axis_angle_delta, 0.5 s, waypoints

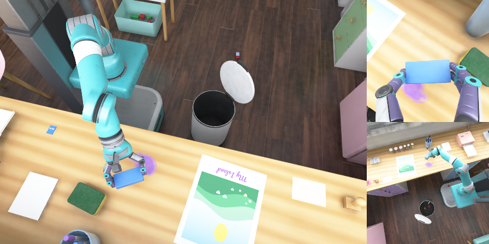R 368 -489 844, 27 -43 -86, -84 -54 0, 74, tips 0 -45 123, 10 44 124, -10 44 123. Camera 567 -617 1516, -12 44 -89, 97 25 0

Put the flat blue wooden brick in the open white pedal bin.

position: 8.4 17.8 1.2; rotation: 0.00 -0.02 1.00 16.7; gripper: 5.9; thumb: 0.0 2.1 -0.1; index: 0.0 -1.7 -0.1; middle: 0.0 -1.6 -0.1
